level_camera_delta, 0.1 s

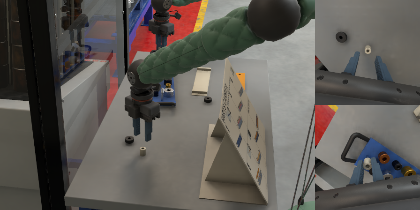R 22 862 2124, 0 100 0, 72 0 -70, 19. L -41 863 1411, 0 100 0, 72 0 -70, 39. Base. Camera 939, 0 47 88, 100 -1 0

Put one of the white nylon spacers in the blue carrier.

R500524500500500500492 L500500500
